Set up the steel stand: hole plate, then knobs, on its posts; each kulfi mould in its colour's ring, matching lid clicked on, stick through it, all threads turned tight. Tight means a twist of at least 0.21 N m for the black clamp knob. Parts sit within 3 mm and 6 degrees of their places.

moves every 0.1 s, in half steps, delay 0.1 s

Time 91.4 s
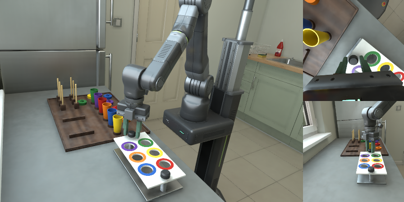C523 R492614433500600500595500468038e540489476

R501498502500416500500
R501500502500398500500
R501500502500392500500
R502498503500388500500
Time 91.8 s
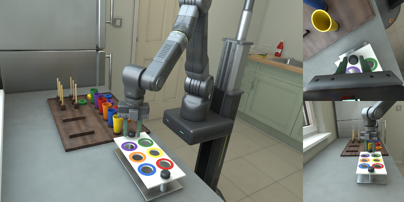C523 R492615433500600500596500527038e540489476

R502498503500388500500
R501498502500390500500
R501500502500390500500
R501500502500388500500
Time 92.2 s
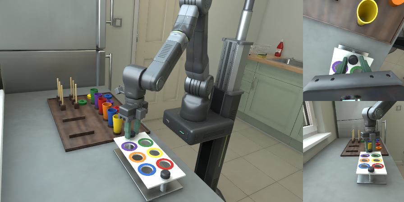C523 R492614433500600500544500590038e540489476

R501498502500388500500
R501498502500388500500
R501498502500388500500
R501498502500388500500
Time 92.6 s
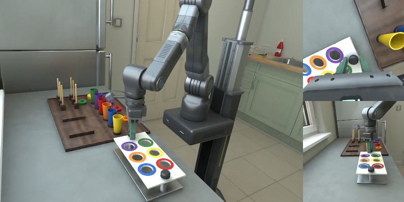C523 R492614433500600500463500593038e540489476

R501498502500390500500
R499500503500390500500
R499500503500388500500
R501498502500388500500
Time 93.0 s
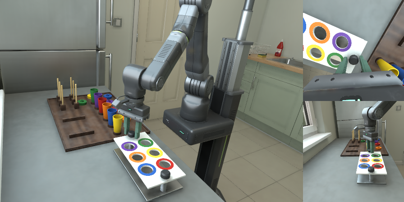C523 R492615433500600500406500535038e540489476

R501498502500388500500
R501498502501388502500
R501500502501390502500
R501498502500390500500
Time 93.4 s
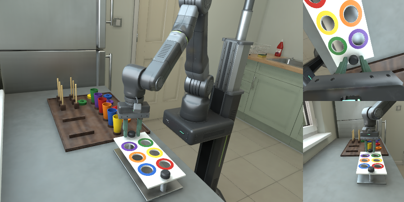C523 R492614433500600500411500454038e540489476

R501498502500388500500
R501498502500388500500
R501500502500388500500
R501500502500388500500
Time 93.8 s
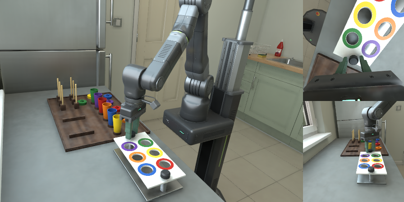C523 R492614433500600500475500403038e540489476

R501498502500390500500
R501498502500394500500
R501498502500406500500
R501498502500442500500
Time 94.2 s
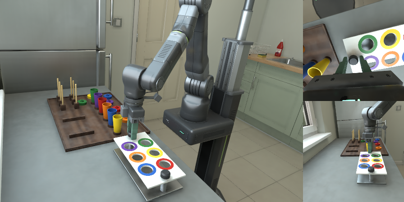C523 R492614433500600500552500415038e540489476

hold
hold
R501500502500500500462
hold
hold
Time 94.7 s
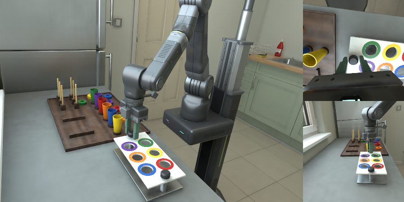C523 R492614433500600501566500425038e540489476

hold
hold
hold
R501498502498506501500
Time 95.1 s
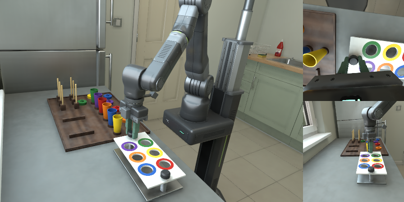C523 R492615433500600501566500425029e540489476

R501498502498542501500
R501498502500580500500
R501498502500600500500
R501498502500608500500
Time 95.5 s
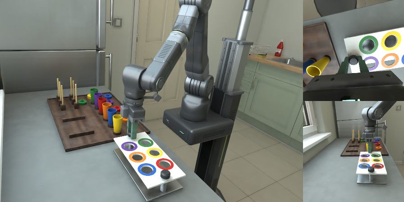C523 R492615433500600500522500402029e540489476

R501498502500610500500
R501498502498612501500
R501498502498612501500
R501498502500612500500
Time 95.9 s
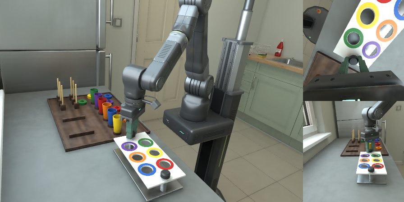C523 R492615433500600500443500418029e540489476

R501498502498612501500
R501498502498612501500
R501498502500612500500
R501498502500612500500
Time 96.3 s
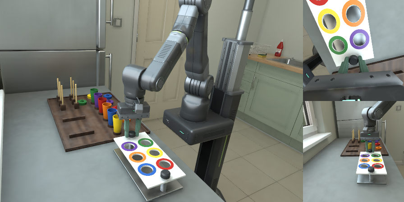C523 R492615433500600500401500488029e540489476

R501498502498610501500
R501498502500610500500
R501498502500612500500
R501498502500612500500
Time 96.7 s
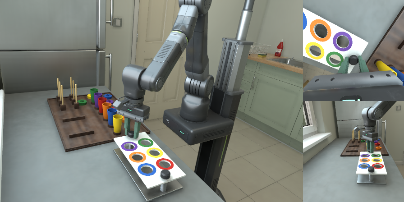C523 R492615433500600500424500565029e540489476

R501498502500612500500
R501498502500612500500
R501498502500612500500
R501498502500612500500
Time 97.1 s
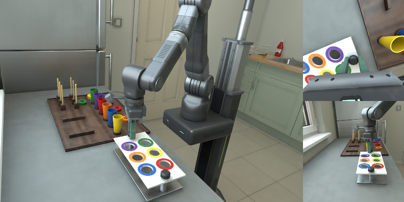C523 R492615433500600500498500600029e540489476

R501498502501612502500
R501498502501612502500
R501498502500610500500
R501498502498610501500
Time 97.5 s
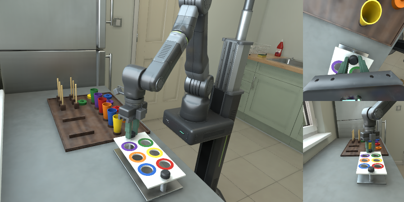C523 R492615433500600500579500561029e540489476

R501498502498612501500
R501498502500612500500
R501498502500606500500
R501498502500594500514
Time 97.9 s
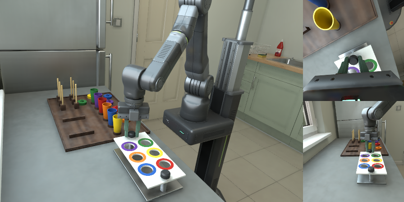C523 R492615433500600500600500494029e540489476

R501498502500558500509
R501498502500522500500
hold
hold
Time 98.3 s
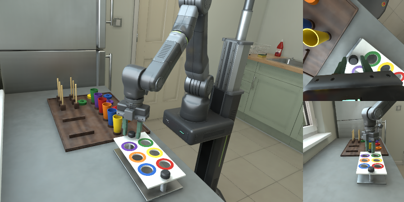C523 R492615433500600500595500468043e540489476

hold
hold
hold
R502500503500458500500
R502500503500416500500
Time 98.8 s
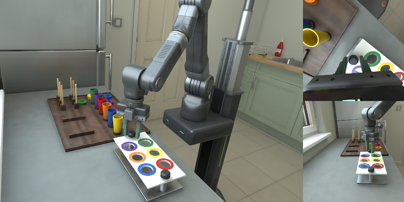C523 R492615433500600500598500479038e540489476

R501498502498396501500
R501498502498392501500
R501498502500390500500
R501500502500388500500
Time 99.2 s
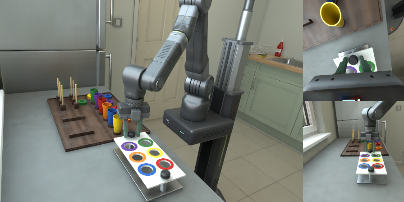C523 R492615433500600500588500547038e540489476

R501500502500388500500
R501498502500388500500
R501498502500388500500
R501498502500390500500
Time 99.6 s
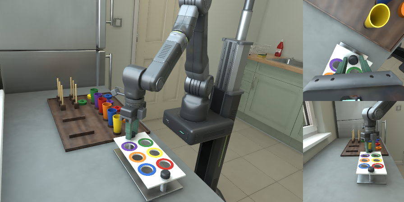C523 R492615433500600500524500597038e540489476

R501498502500390500500
R501498502500388500500
R501500502500388500500
R501500502501388502500
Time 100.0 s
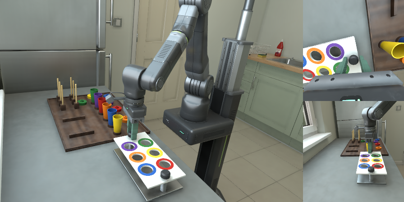C523 R492615433500600500444500583038e540489476

R501498502501388502500
R501498502500390500500
R501498502500390500500
R499500503500388500500
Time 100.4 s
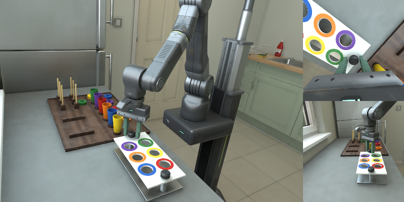C523 R492615433500600500401500515038e540489476

R501498502500388500500
R501498502500388500500
R501498502500388500500
R501500502500390500500
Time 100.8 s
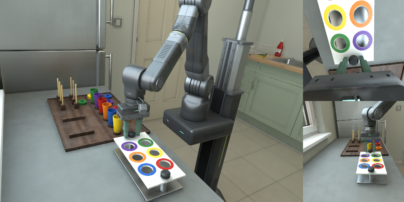C523 R492615433500600500423500436038e540489476

R501500502500390500500
R501498502500388500500
R501498502500388500500
R501498502500390500500
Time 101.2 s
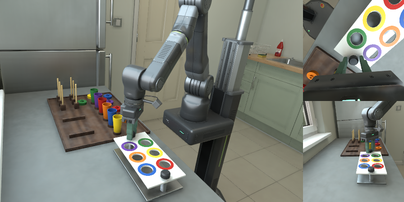C523 R492615433500600500496500400038e540490476

R501498502500394500500
R501498502498404501500
R501498502498442501500
R502498503500480500500
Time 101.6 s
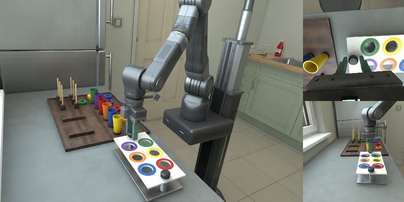C523 R492615433500600500563500423038e540489476

hold
R501500502500500500462
hold
hold
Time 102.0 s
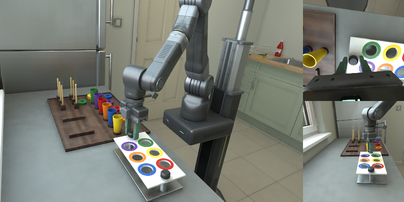C523 R492615433500600500566500425038e540489476

hold
R501498502
hold
R501498502500506500500
R501498502500542500500
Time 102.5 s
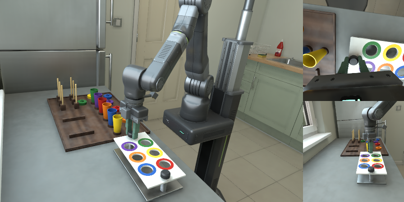C523 R492615433500600500565500424029e540489476

R501498502500580500500
R501498502500600500500
R501498502500608500500
R501498502500612500500
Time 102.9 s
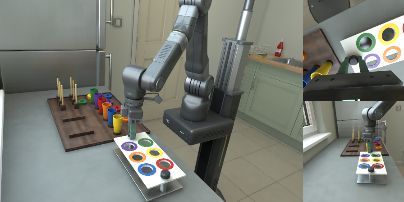C523 R492615433500600500502500400029e540489476

R501498502500612500500
R501498502500612500500
R501498502500612500500
R501498502500610500500
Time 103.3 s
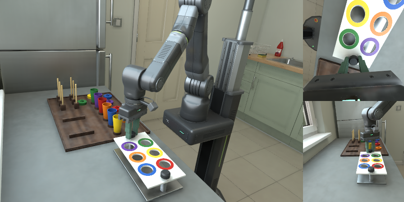C523 R492615433500600500427500432029e540490476

R502498503500610500500
R502498503500612500500
R502498503500612500500
R502498503500612500500
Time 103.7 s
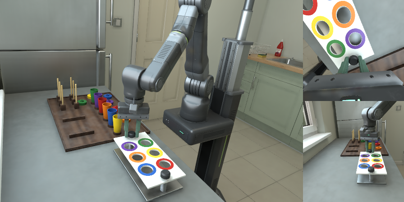C523 R492615433500600500400500508029e540490476

R502498503500612500500
R502498503501612502500
R502498503501612502500
R502498503500612500500
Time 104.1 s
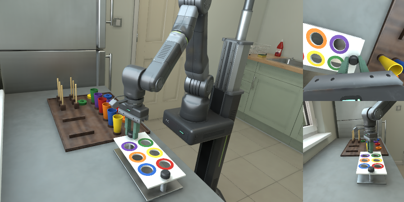C523 R492615433500600500440500580029e540490476

R502498503500612500500
R502498503500610500500
R502498503500610500500
R504498502500612500500
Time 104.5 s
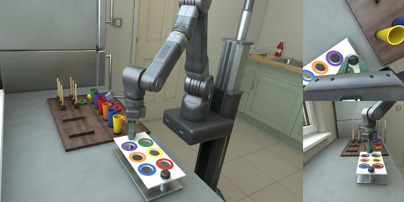C523 R492615433500600500518500598029e540490476

R504498502500612500500
R503498501500612500500
R503498501500612500500
R501498502500612500500
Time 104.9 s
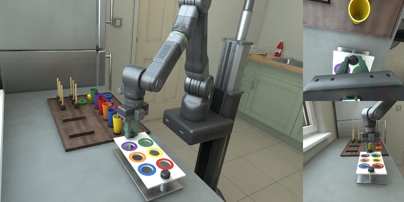C523 R492615433500600500585500552029e540490476

R501498502500610500500
R501498502500606500500
R501498502500596500514
R501498502500558500509
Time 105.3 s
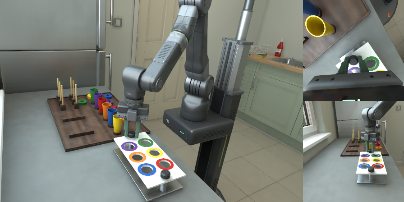C523 R492615433500600500597500477029e540490476

R501498502500520500500
hold
hold
R501500502
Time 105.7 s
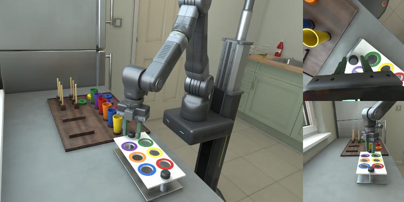C523 R492615433500600500595500468043e540490476

hold
hold
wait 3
R501498502500460500500
R501498502500418500500
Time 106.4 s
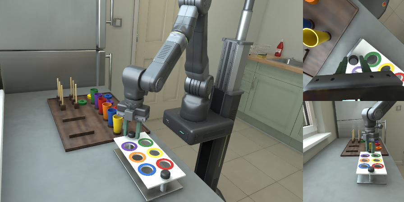C523 R492615433500600500596500472038e540490475

R501498502500398500500
R501498502500392500500
R501498502500388500500
R501500502500388500500
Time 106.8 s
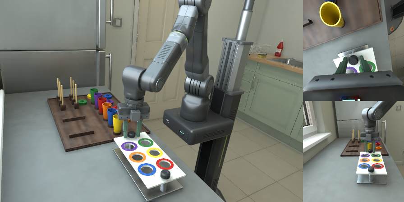C523 R492615433500600500589500547038e540490475

R501500502500388500500
R501498502500388500500
R502498503500388500500
R502498503500390500500
